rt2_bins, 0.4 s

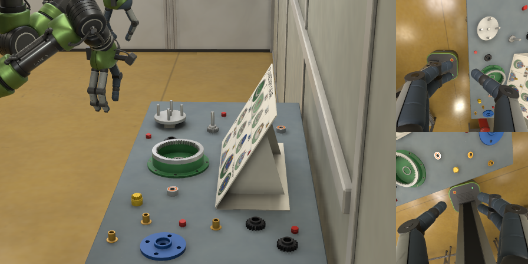R 403 -52 297, 1 0 -100, -17 -99 0, 55, tips 0 -37 145, 12 36 147, -12 36 147. L 299 434 328, 0 0 -100, 100 -9 0, 32, tips 0 25 145, 12 -24 146, -12 -24 146. Base. Camera 875 -1491 852, -16 91 -39, 99 16 -2

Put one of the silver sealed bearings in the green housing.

0 133 131 126 127 129 128 142 128 128 128 128 128 128 128 128 128 133 131 126 128 128 128 190 128 128 128 128 128 128 128 128 128 197 171 128
